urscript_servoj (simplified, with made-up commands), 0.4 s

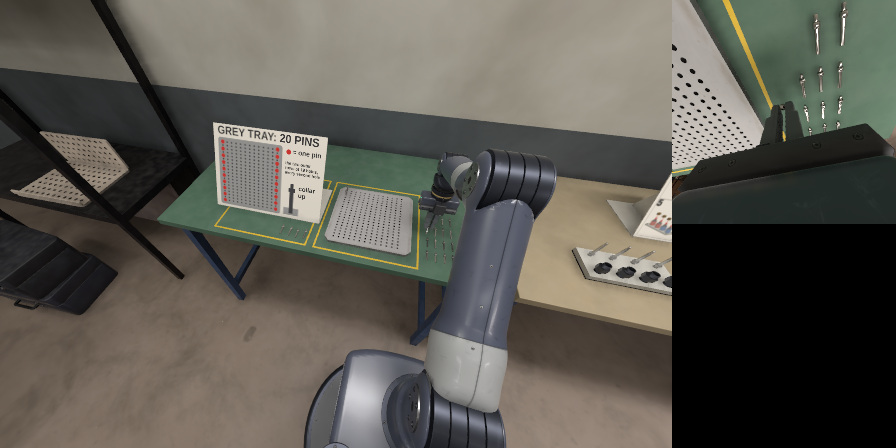R joints 1 55 60 0 75 -3, 598 -13 44, -16 0 -99, 3 -100 -1, 7. Torso joints 493. Base. Camera 17 172 665, 62 16 -77, 25 -97 0
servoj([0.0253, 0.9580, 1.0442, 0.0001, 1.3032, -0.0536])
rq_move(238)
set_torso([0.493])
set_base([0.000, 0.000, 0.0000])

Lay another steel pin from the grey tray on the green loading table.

servoj([0.0300, 1.0446, 0.9565, -0.0047, 1.3187, -0.0407])
rq_move(243)
set_base([0.000, 0.000, 0.0002])
